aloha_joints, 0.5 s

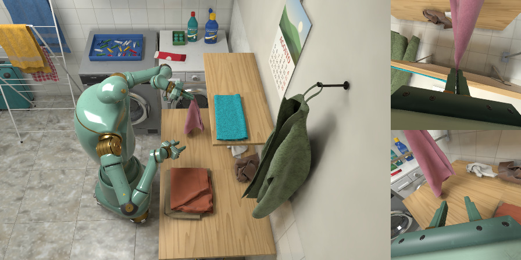R joints 33 56 -28 143 67 -65 38, 447 -134 1025, 62 63 -47, 71 -70 0, 40. L joints 90 30 -55 131 77 -121 -75, 519 74 1210, 90 -24 -37, 26 97 0, 4. Torso joints 295. Base. Camera 427 -1101 2450, 6 60 -80, 100 -6 3
[1.574, 0.518, -0.962, 2.282, 1.345, -2.113, -1.315, 0.04, 0.573, 0.974, -0.488, 2.495, 1.178, -1.126, 0.671, 0.37, 0.295, 0.000, 0.000, 0.000]

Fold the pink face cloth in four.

[1.574, 0.519, -0.963, 2.283, 1.343, -2.112, -1.319, 0.00, 0.572, 0.974, -0.488, 2.495, 1.177, -1.125, 0.670, 0.37, 0.295, 0.000, 0.000, 0.000]
